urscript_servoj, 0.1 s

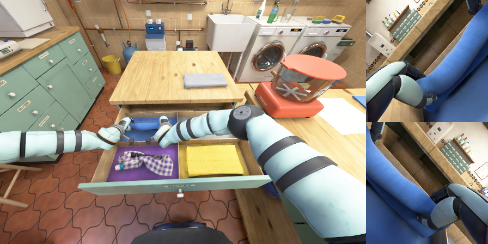R joints 100 14 -109 72 42 -71 136, 642 72 713, 38 3 -92, 92 8 38, 7, tips 14 30 104, 17 50 105, 3 50 105. L joints 82 65 -100 98 8 -49 126, 642 245 710, 38 -3 -92, -92 9 -38, 11, tips 12 -27 104, 18 -50 105, 3 -52 104. Torso joints 139. Base. Head -3 34. Camera 223 -3 1240, 64 -4 -77, -5 -100 2
servoj([1.7533, 0.2481, -1.9026, 1.2567, 0.7411, -1.2405, 2.3759]) # right
rq_move(232) # right
set_thumb([0.014, 0.030, 0.104]) # right
set_index([0.017, 0.050, 0.105]) # right
set_middle([0.003, 0.050, 0.105]) # right
servoj([1.4372, 1.1309, -1.7426, 1.7176, 0.1462, -0.8550, 2.2056]) # left
rq_move(220) # left
set_thumb([0.012, -0.027, 0.104]) # left
set_index([0.018, -0.050, 0.105]) # left
set_middle([0.003, -0.052, 0.104]) # left
set_torso([0.139])
set_base([0.000, 0.000, 0.0000])
set_head([-0.0521, 0.6001])

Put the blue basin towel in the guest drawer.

servoj([1.7309, 0.2438, -1.9027, 1.2726, 0.7316, -1.2635, 2.3957]) # right
rq_move(255) # right
set_thumb([0.014, 0.038, 0.101]) # right
set_index([0.018, 0.045, 0.103]) # right
set_middle([0.003, 0.048, 0.104]) # right
servoj([1.4039, 1.1346, -1.7337, 1.7421, 0.1303, -0.8796, 2.2194]) # left
rq_move(254) # left
set_thumb([0.013, -0.037, 0.101]) # left
set_index([0.017, -0.044, 0.103]) # left
set_middle([0.004, -0.051, 0.104]) # left
set_base([0.000, 0.000, 0.0001])
set_head([-0.0524, 0.6018])
